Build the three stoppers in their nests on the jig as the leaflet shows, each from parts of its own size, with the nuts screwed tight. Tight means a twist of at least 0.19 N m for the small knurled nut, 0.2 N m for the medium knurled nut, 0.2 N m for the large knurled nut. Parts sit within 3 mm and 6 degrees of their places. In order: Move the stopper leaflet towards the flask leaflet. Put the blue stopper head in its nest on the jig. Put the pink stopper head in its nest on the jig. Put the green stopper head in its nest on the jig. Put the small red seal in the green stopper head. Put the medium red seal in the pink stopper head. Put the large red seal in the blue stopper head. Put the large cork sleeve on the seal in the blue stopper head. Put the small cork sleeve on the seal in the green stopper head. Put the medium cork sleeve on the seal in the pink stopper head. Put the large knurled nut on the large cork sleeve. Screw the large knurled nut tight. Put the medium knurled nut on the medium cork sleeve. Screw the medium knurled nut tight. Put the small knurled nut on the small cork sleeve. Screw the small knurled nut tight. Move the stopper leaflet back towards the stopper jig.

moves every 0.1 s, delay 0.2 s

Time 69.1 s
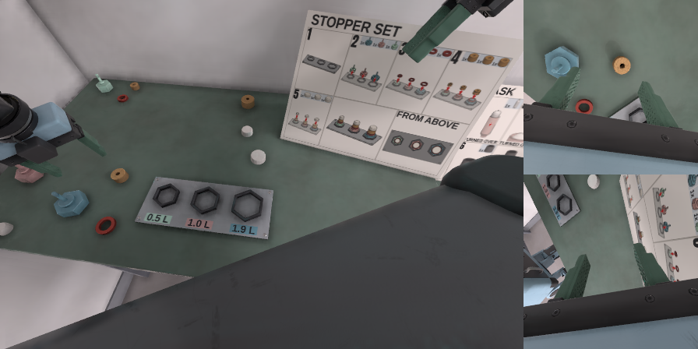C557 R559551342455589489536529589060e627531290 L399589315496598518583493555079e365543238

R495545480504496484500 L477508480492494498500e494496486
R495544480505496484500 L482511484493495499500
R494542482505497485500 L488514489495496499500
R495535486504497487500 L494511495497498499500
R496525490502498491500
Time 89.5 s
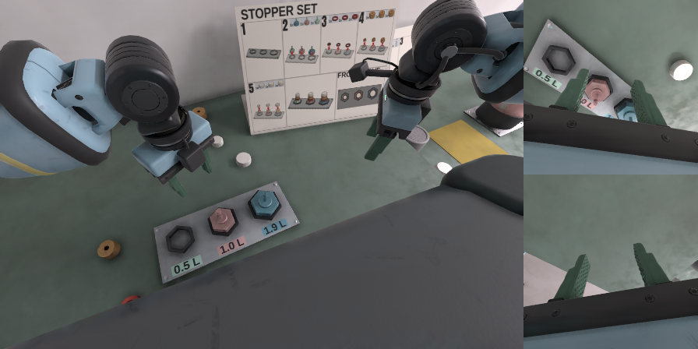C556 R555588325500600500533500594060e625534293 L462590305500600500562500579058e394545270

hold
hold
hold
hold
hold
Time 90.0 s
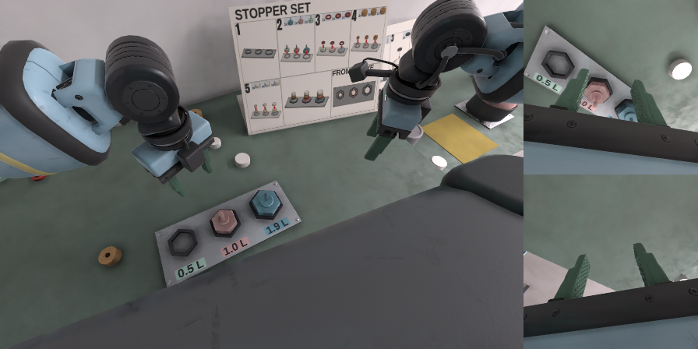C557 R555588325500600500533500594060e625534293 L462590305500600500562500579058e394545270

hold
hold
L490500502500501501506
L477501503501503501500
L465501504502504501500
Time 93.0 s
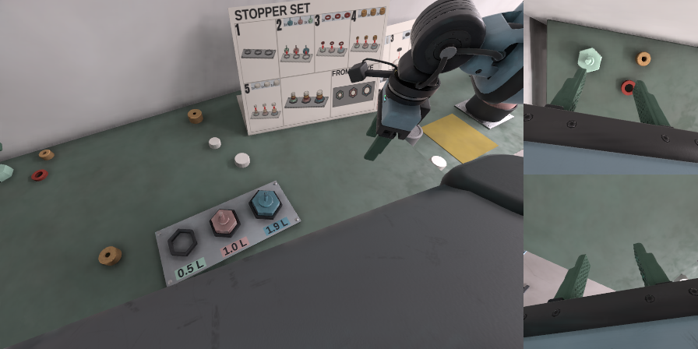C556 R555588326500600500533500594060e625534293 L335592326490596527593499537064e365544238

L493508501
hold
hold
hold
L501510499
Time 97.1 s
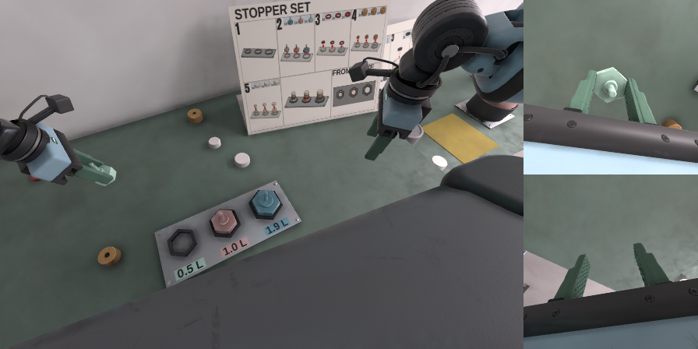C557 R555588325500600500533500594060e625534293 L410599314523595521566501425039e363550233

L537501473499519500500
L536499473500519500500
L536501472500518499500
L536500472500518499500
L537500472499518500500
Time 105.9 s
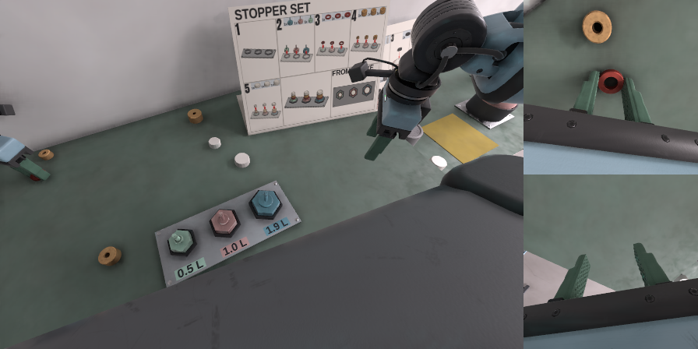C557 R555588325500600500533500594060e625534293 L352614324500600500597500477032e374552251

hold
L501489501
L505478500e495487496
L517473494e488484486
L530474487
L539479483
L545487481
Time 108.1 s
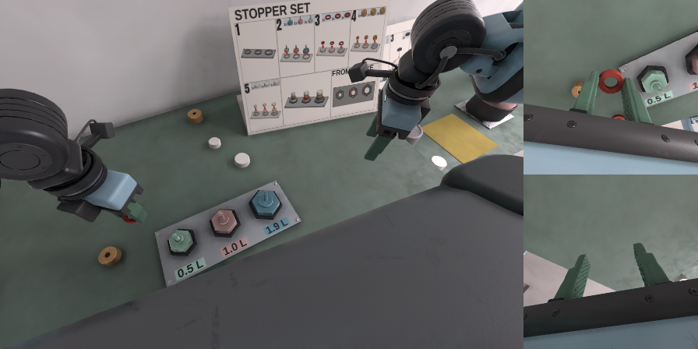C556 R555588325500600500533500594060e625534293 L436595288500600500597500477032e370545246

L532515486
L518519492
L505518497e503507502
L500511499
hold
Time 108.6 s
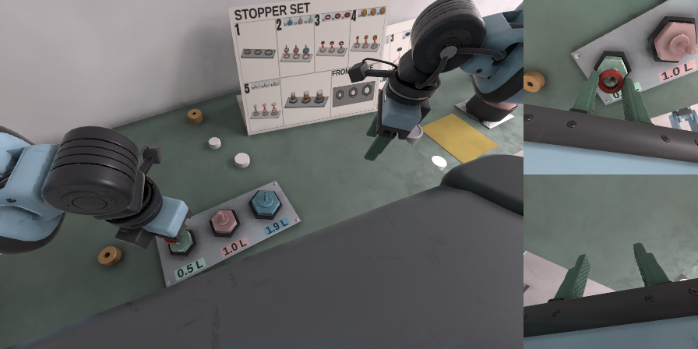C557 R555588325500600500533500594060e625534293 L453601280500600500597500477032e379550258

hold
hold
L500501500
L501502500
L502503499
L502505499
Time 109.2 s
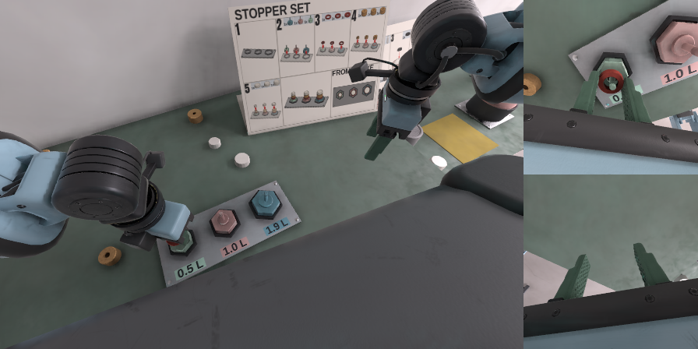C557 R555588325500600500533500594060e625534293 L453603280500600500597500477032e379550258

L501506500
L500505501
L500505500
L500506499
L500505499
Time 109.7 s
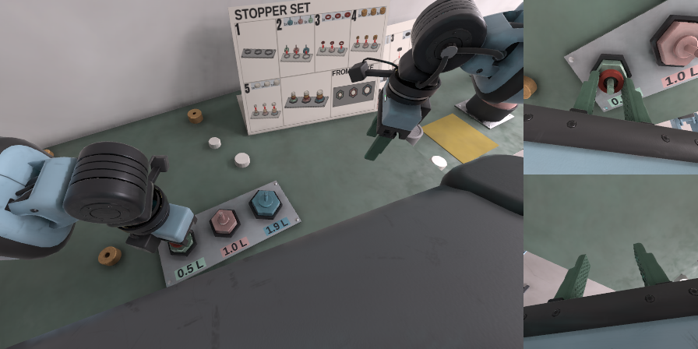C557 R555588325500600500533500594060e625534293 L454606280500600500597500477032e380552258

L500502500
hold
hold
L500500500
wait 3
L500500500500500500514
L500500500500500500513
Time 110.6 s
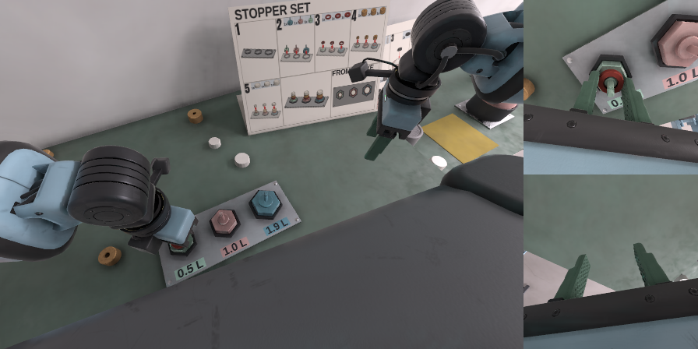C557 R555588325500600500533500594060e625534293 L454607280500600500597500477032e380553258

hold
hold
L500497500
L500489500
L501480501
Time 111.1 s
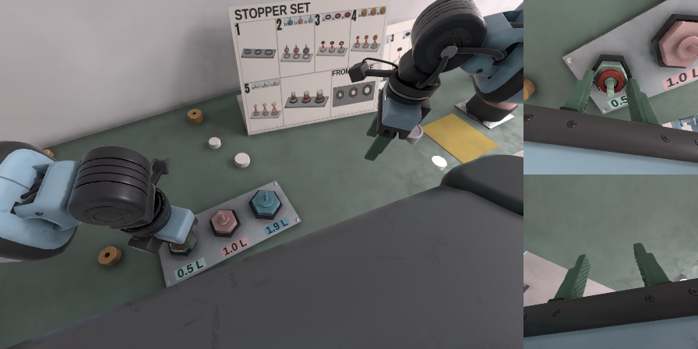C557 R555588325500600500533500594060e625534293 L454607280500600500597500477045e380553258

L501471501
L500469501
L499474500
L499483500
L500492500
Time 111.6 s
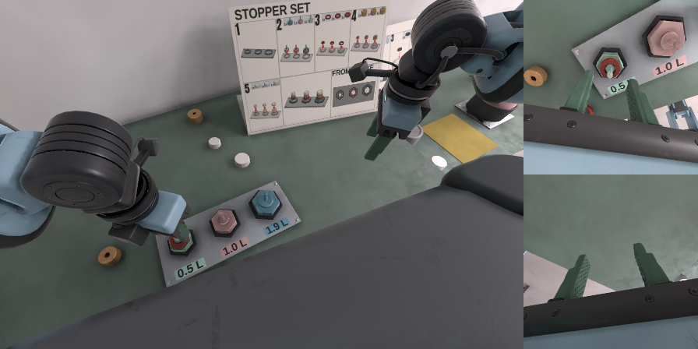C557 R555588325500600500533500594060e625534293 L454594280500600500597500477045e380547259

hold
hold
hold
B496497500
B487490500
B477482499
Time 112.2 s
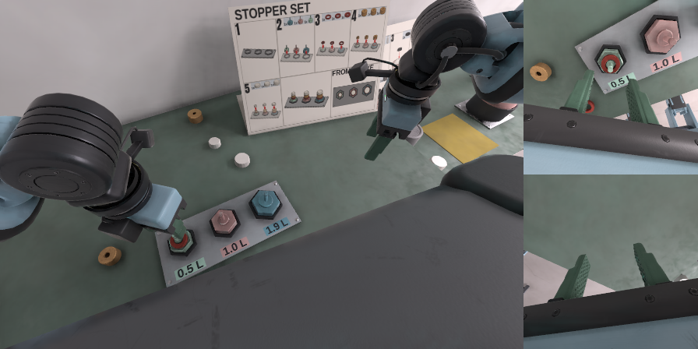C557 R555588325500600500533500594060e625534293 L454591280500600500597500477045e380544259

B469475499
B463471499
B461470499
B464471499
L499500500 B469475499
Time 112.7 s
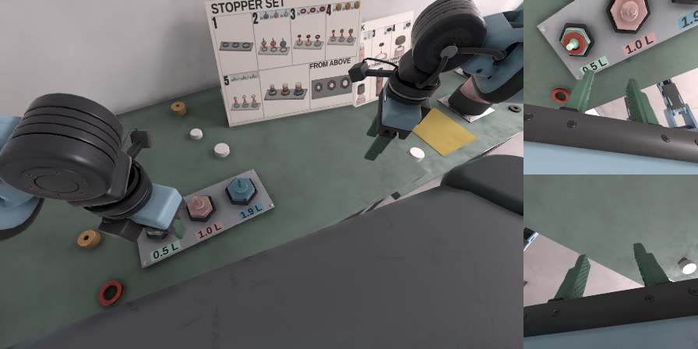C557 R555588325500600500533500594060e622534294 L454591280500600500597500477045e377544260

B476482500
B486490500
hold
hold
hold
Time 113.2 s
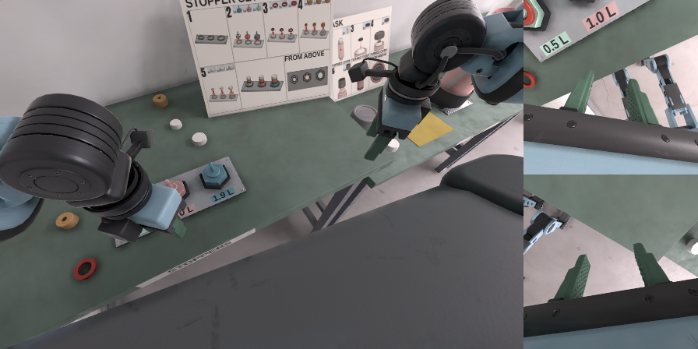C556 R555588326499600500533500595060e624534294 L453590280500600500597500477045e379544260

hold
hold
hold
hold
L491502498500497500520
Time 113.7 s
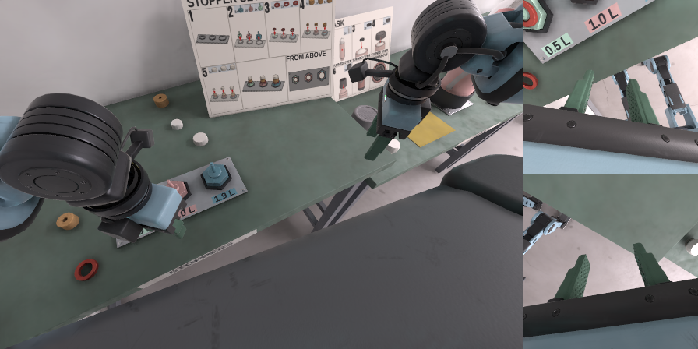C556 R555588325500600500533500594060e625534293 L454591280500600500597500477045e380544259

L481504494500494500500
L470506490500491500500
L462507489500488500500
L457508488500486500500
L454509488500485500500
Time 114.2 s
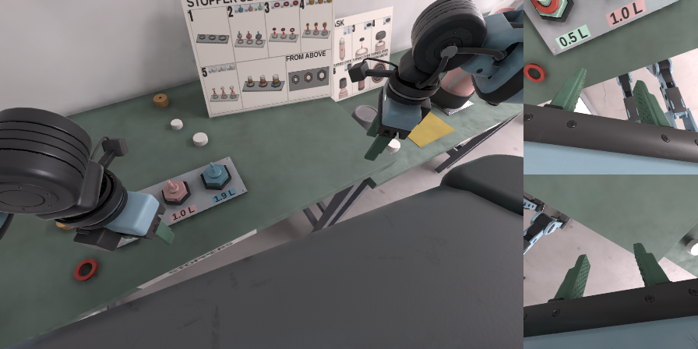C557 R555588325500600500533500594060e625534293 L444593277500600500599500487065e374545252

L453511488500485500500
L454511487500486500500
L457510488500487501500e486497452
L463509490500488501500e491495460
L475511494500491500500
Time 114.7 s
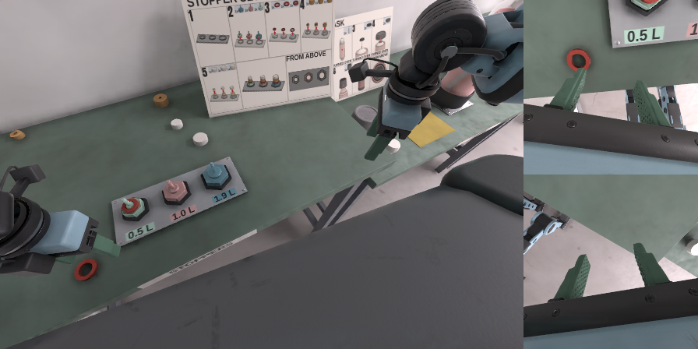C557 R555588325500600500533500594060e625534293 L419598271501600500599499515065e360547224

L487513497500495500500
L495509499
hold
hold
hold
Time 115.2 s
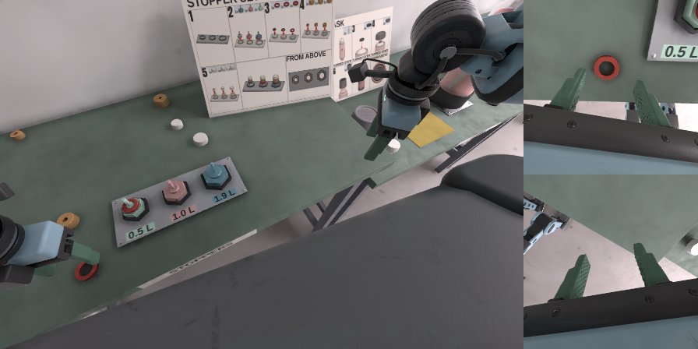C557 R555588326500600500533500594060e625534293 L409604268500600501597500526065e357547211

L499506499
L498514499499500500500
L497519498
L498521499
L498517500
L499512500
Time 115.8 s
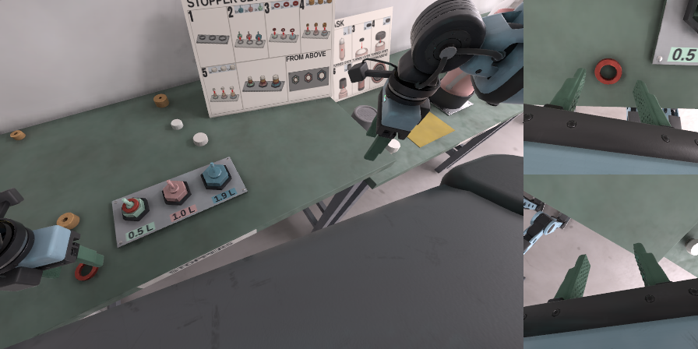C557 R555588326500600500533500594060e625534293 L409609268500600499597500526065e357549211

L499506500
hold
L500500500
L500500500500500500466
hold
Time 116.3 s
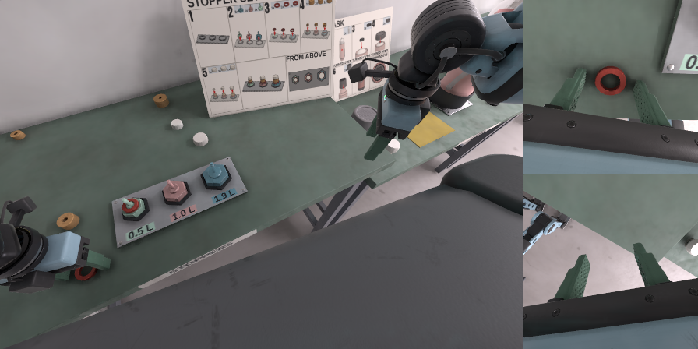C557 R555588326500600500533500594060e625534293 L408614268500600500597500526065e357551210

L500501500
hold
hold
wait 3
L501490501
L503480503
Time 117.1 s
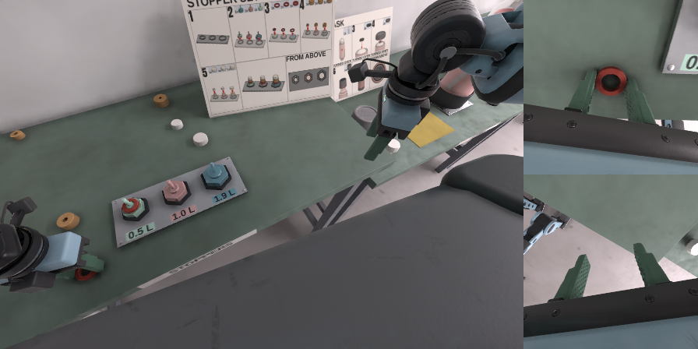C557 R555588326500600500533500594060e625534293 L408615268500600500597500526039e357551210

L509474511
L516472521
L525477530500500500500e509494545
L532484536e514495553
L534489538
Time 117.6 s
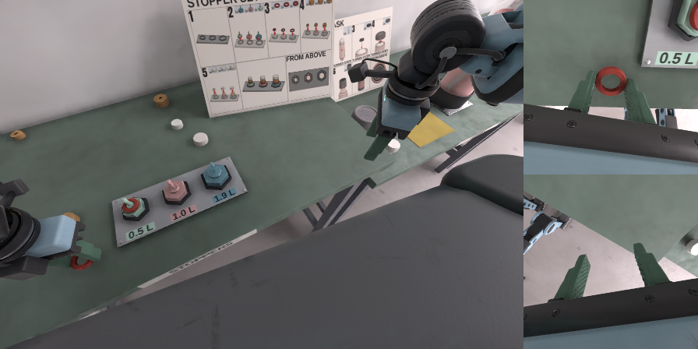C556 R555588326500600500533500594060e625534293 L412604273500600500597500526039e358549217

L532491538
L531492537
L531492536
L532493537
L532496536
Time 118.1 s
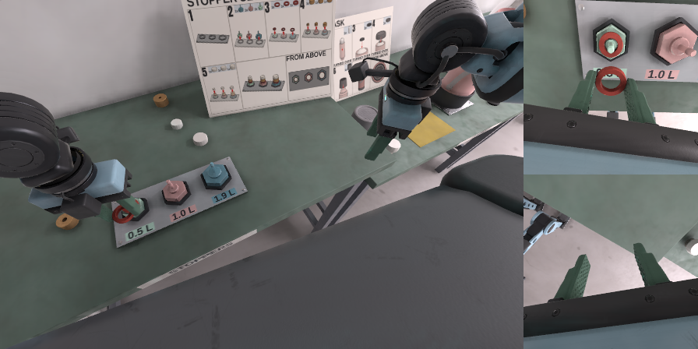C557 R555588325500600500533500594060e625534293 L429597293500600499597500526039e369547245

L526507529e525501527
L518519519e518505517
L509522509
L502518502
L500509499
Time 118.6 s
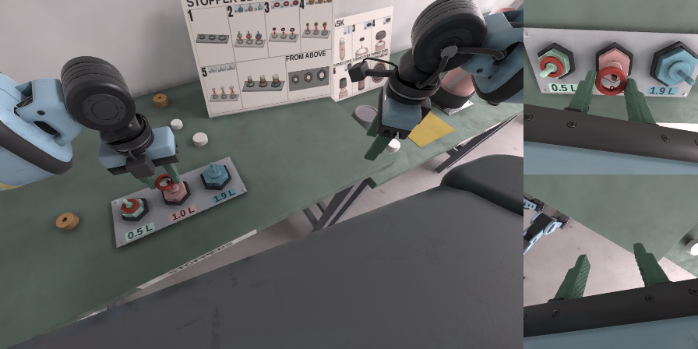C557 R555588325500600500533500594060e625534293 L444599309500600499597500526039e383548262

hold
L500500500
hold
hold
L498501500
L497502500
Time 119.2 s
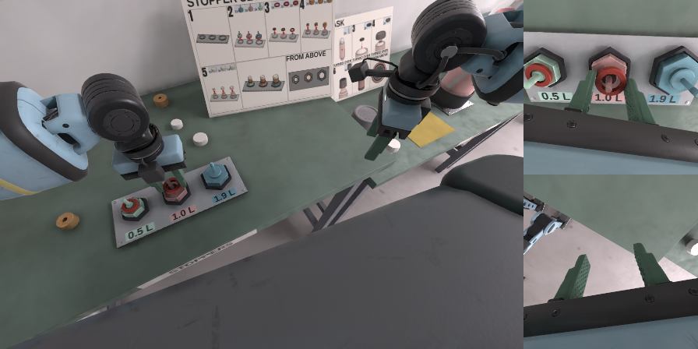C557 R555588325500600500533500594060e625534293 L445604310500600500597500526039e384551262

L498503500
L500504500
L500504500
L500504500
L500504500
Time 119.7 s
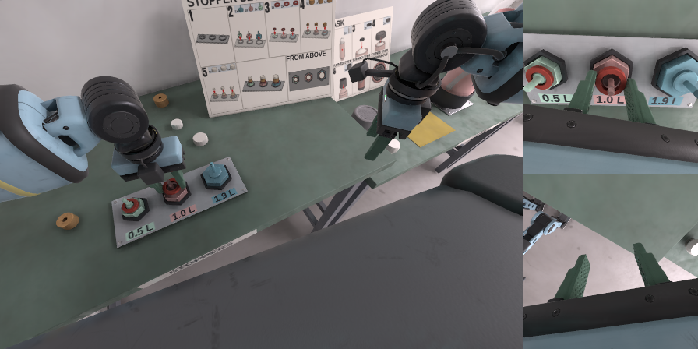C557 R555588325500600500533500594060e625534293 L444605310500600500597500526039e384551262

L500504500
hold
hold
L500500500500500500515
L500500500500500500512
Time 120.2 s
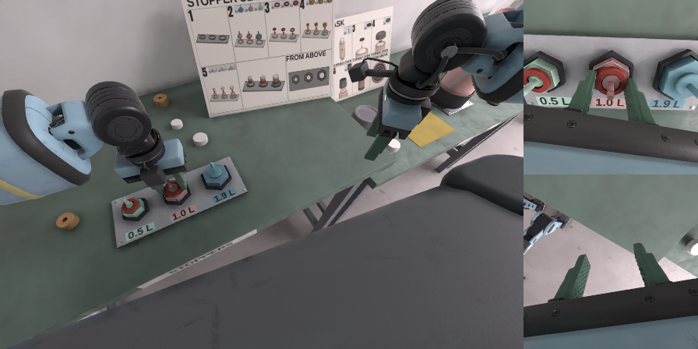C557 R555588325500600500533500594060e625534293 L444607310500600500597500526039e384552262

hold
hold
L500499500
L500491500
L498480499500500500521
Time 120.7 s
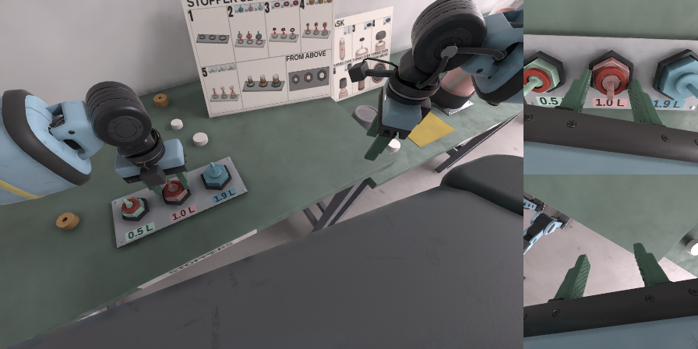C557 R555588325500600500533500594060e625534293 L444607310500600500597500526051e384552262

L493469497
L485463495500499500500
L469472492
L455485490500499500500e473490471
L448495489e472494466
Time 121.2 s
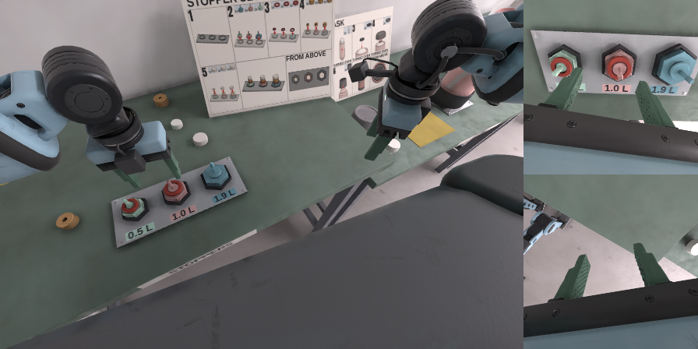C557 R555588325500600500533500594060e625534293 L439593308500600500596500526072e381547260

L447500488500499500500e475498464
L447501488e478499464
L447501489499499500500
L448500488499498500500
L449498488
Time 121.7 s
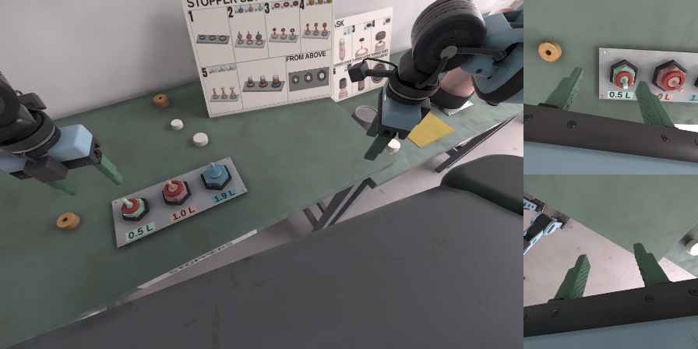C556 R555588326500600500533500594060e625534293 L411591302500600500596500528072e367544242

L448499487500499501500
L446501487500499501500
L447501487e492496472
L448499486500499500500e494495475
L449497487500498500500e495496477
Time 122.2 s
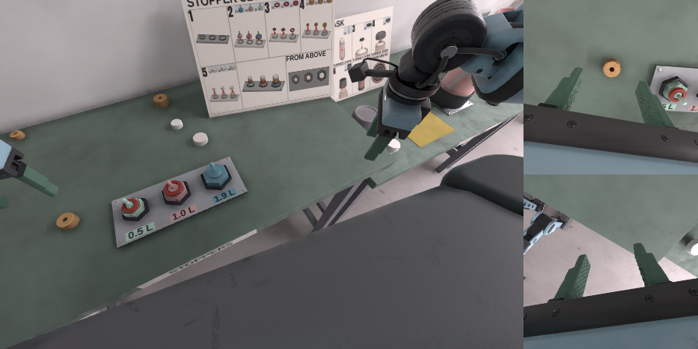C556 R555588325500600500533500594060e625534293 L382591295500600500595500530072e359544224

L450497487
L451498487500499501500
L450498488500499501500
L450501487
L450502486500498500500
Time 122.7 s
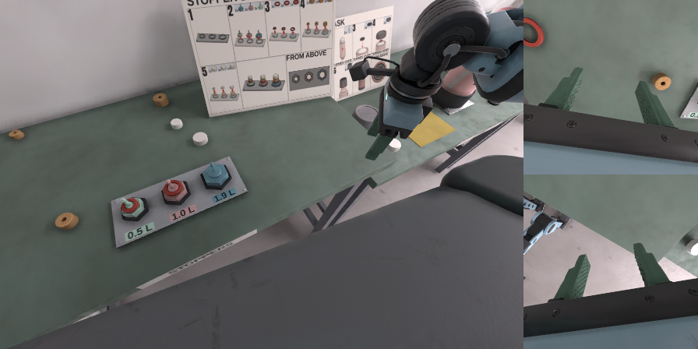C557 R555587325500600500533500594060e625534293 L354589288500600500595500532072e357542212

L450505485
L451510485500499501500e500499500
L459520488500499501500
L469528492
L483529496500499501500
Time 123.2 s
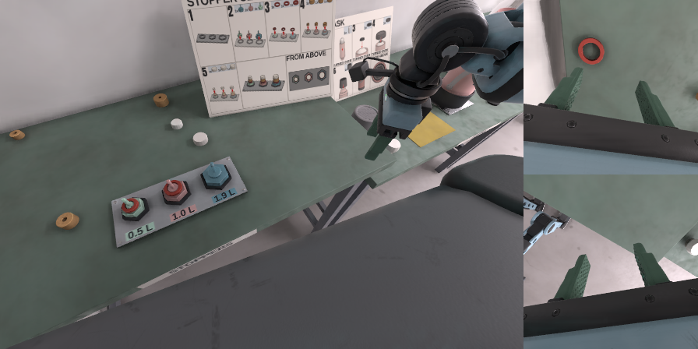C557 R555588325500600500533500594060e625535293 L327593281501600500594499534072e357543210

L495521500
L500511501
hold
hold
L499506500
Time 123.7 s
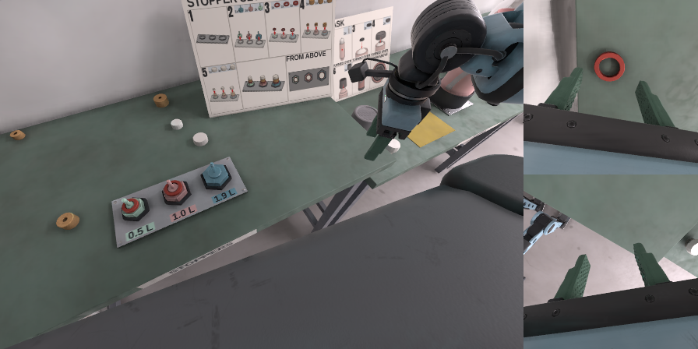C557 R555588325500600500533500594060e625534293 L320604279500600500594500535072e357546211

L498513500
L498519500
L499521500
L500517500
L500512500
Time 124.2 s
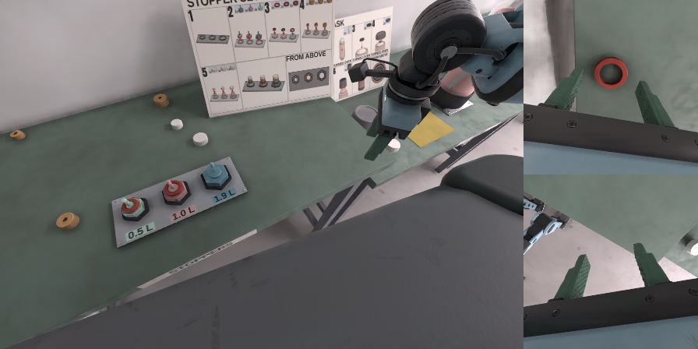C557 R555588325500600500533500594060e625534293 L320610279500600500593500536072e357548212

hold
L500502500
hold
L500500501500500500466
hold
hold
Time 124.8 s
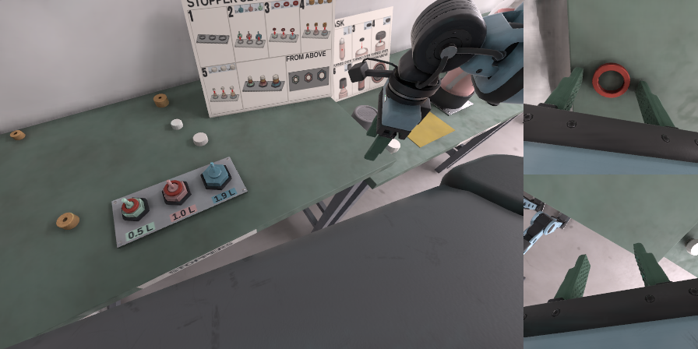C557 R555588325500600500533500594060e625534293 L320614279500600500593500535072e357550213

hold
hold
hold
L500500500500500500491
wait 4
L500489500
L503478500
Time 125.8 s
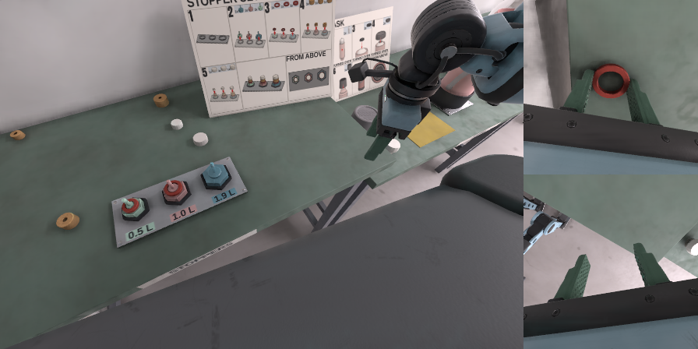C557 R555588325500600500533500594060e625534293 L320614279500600500593500535046e357550213

L515471503
L529471508e498488493
L541478512e499491494
L548488515e500496497
L551494515e500498503
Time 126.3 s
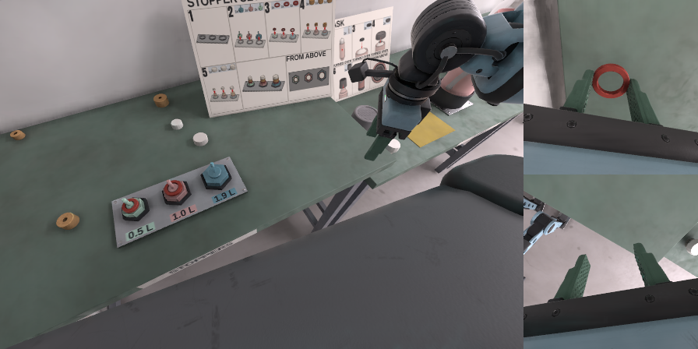C556 R555588325500600500533500594060e625534293 L328602282499600500593501536046e357546210

L552495515
L552496515
L552498515
L553498516
L553498517
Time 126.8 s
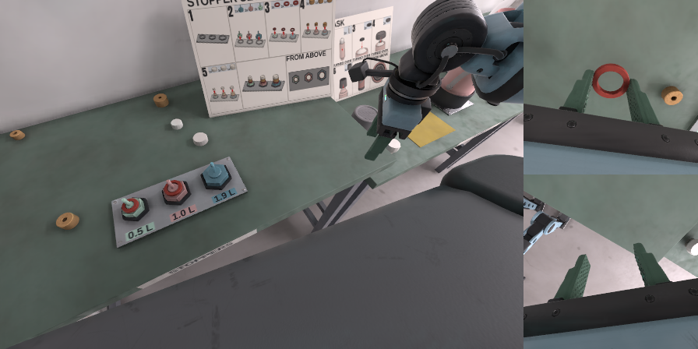C556 R555588325500600500533500594060e625534293 L357598290499600500593501536046e357545212

L551498516e505500523
L549497514e506498524
L548496513
L549497513
L552496516
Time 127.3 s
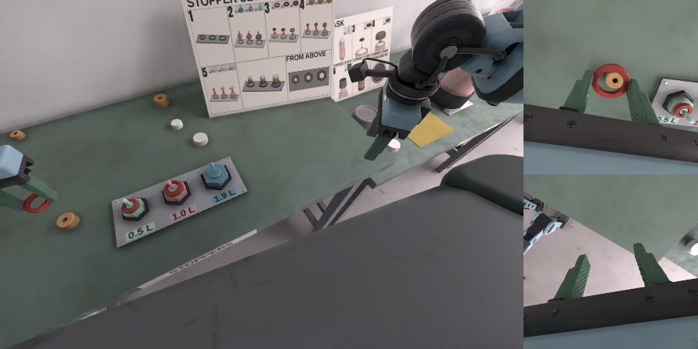C557 R555588326500600500533500594060e625534293 L385597298500600500593500536046e359546224

L555495518e517499539
L553496517e518498537
L550496516e520499535
L549497515e523500535
L550497515e526500535
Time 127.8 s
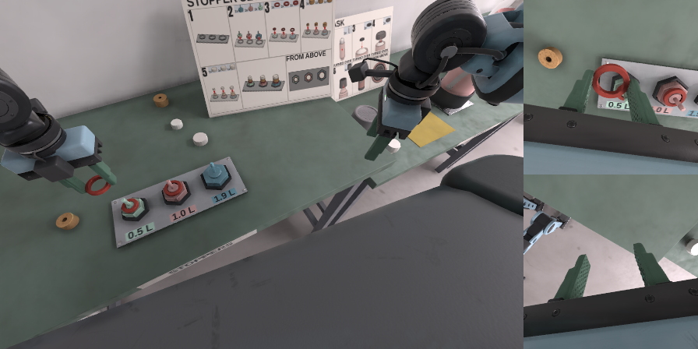C557 R555588325500600500533500594060e625534293 L413595306500600500593501536046e367546242

L550498514e527500533
L550497513
L550498513
L551497514
L551498515
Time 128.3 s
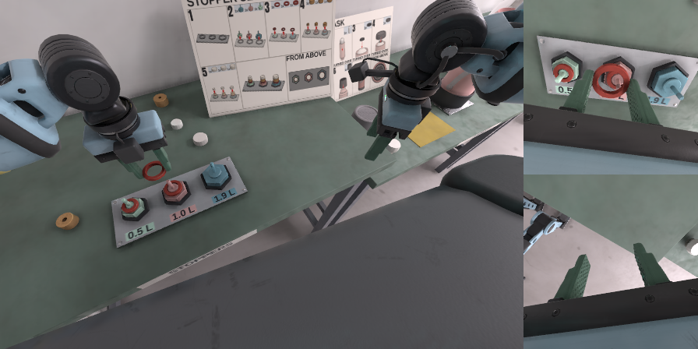C557 R555588325500600500533500594060e625534293 L441593314500600500593500536046e382545261

L549500514e539497525
L538511511
L524522507
L511525503
L503520501
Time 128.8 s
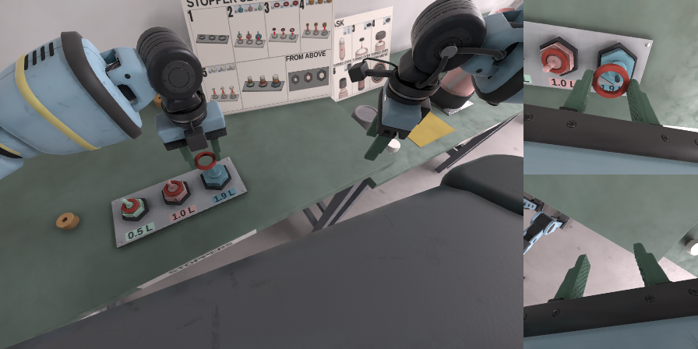C557 R555588325500600500533500594060e625534293 L465596321499600499594501535046e402546275

L500511500
L500503500
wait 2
L499501499
L499502498
L499503498
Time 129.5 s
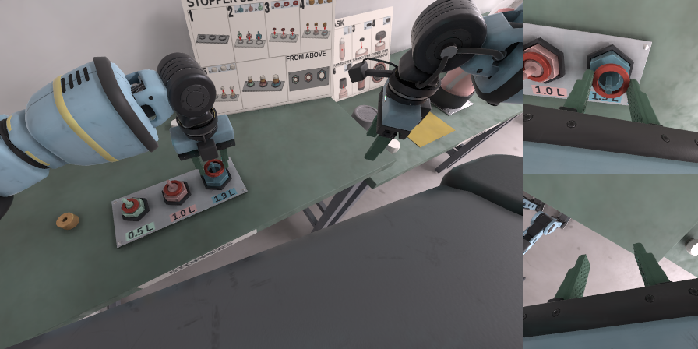C557 R555588325500600500533500594060e625534293 L467603321500600500593500535046e405551276

L499504499
L500505500
L500505501
L500505501
L500505500
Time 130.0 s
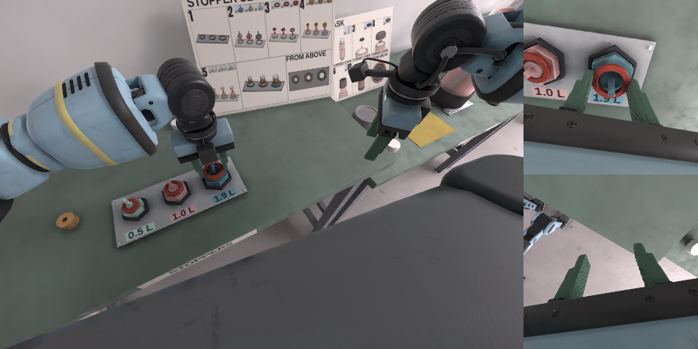C557 R555588325500600500533500594060e625534293 L467605321500600500593500536046e404552276

L500504499
hold
L500500500
hold
hold
L500500500500500500514
